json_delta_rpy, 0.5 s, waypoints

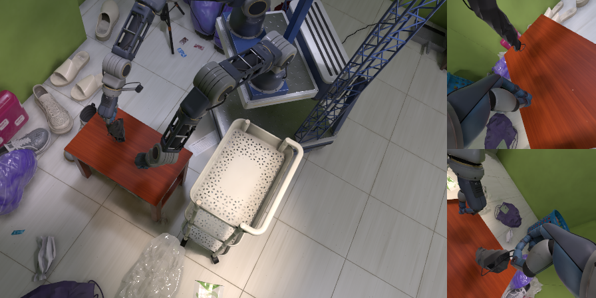R 817 189 599, 0 0 -100, 60 80 0, 0, tips 15 29 90, 17 39 91, 5 38 54, -8 36 48. L 720 336 451, -14 9 -99, -84 52 17, 0, tips 13 -39 104, 21 -42 106, 5 -40 104, -8 -34 54. Camera 794 877 1842, -25 -35 -90, -95 28 16

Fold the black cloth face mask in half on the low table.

{"right": {"position": {"x": 24.2, "y": -25.8, "z": -16.7}, "rotation": {"roll": 0.0, "pitch": -0.1, "yaw": 0.0}, "thumb": {"thumb_x": 0.8, "thumb_y": 4.6, "thumb_z": -2.0}, "index": {"index_x": 0.2, "index_y": -3.3, "index_z": -2.4}, "middle": {"middle_x": 0.0, "middle_y": 0.0, "middle_z": -0.1}, "ring": {"ring_x": 0.0, "ring_y": -0.8, "ring_z": 0.7}}, "left": {"grip": 0.01, "thumb": {"thumb_x": -0.1, "thumb_y": -3.4, "thumb_z": -1.1}, "index": {"index_x": -1.2, "index_y": 2.7, "index_z": -0.9}, "middle": {"middle_x": 0.0, "middle_y": 1.1, "middle_z": -0.6}, "ring": {"ring_x": 0.0, "ring_y": 0.0, "ring_z": 0.1}}}
